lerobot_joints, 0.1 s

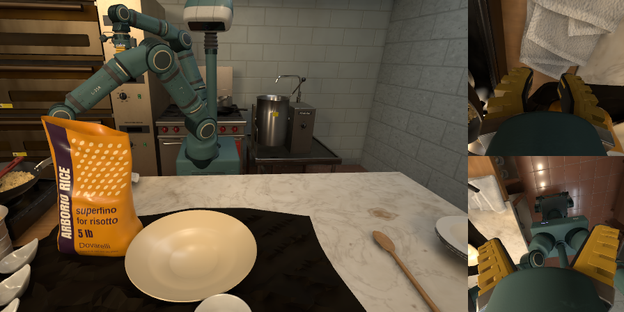R joints -44 19 6 77 -15 99 49, 390 48 448, 0 0 -100, 0 -100 0, 87. L joints 33 19 -2 97 -19 53 -114, 452 507 121, 1 0 -100, -100 0 -1, 37. Torso joints 128. Camera 5 1302 490, -8 -93 -36, -100 8 2
{"right_j1.pos": -43.5, "right_j2.pos": 19.1, "right_j3.pos": 6.0, "right_j4.pos": 76.9, "right_j5.pos": -15.0, "right_j6.pos": 99.4, "right_j7.pos": 49.0, "right_grip.pos": 100, "left_j1.pos": 33.3, "left_j2.pos": 19.3, "left_j3.pos": -1.6, "left_j4.pos": 96.7, "left_j5.pos": -19.4, "left_j6.pos": 53.4, "left_j7.pos": -114.5, "left_grip.pos": 42, "t1.pos": 128.5}

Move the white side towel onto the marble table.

{"right_j1.pos": -43.5, "right_j2.pos": 19.2, "right_j3.pos": 6.0, "right_j4.pos": 76.8, "right_j5.pos": -15.0, "right_j6.pos": 99.4, "right_j7.pos": 48.9, "right_grip.pos": 100, "left_j1.pos": 33.2, "left_j2.pos": 20.1, "left_j3.pos": -1.7, "left_j4.pos": 97.0, "left_j5.pos": -19.7, "left_j6.pos": 52.9, "left_j7.pos": -114.1, "left_grip.pos": 58, "t1.pos": 128.5}
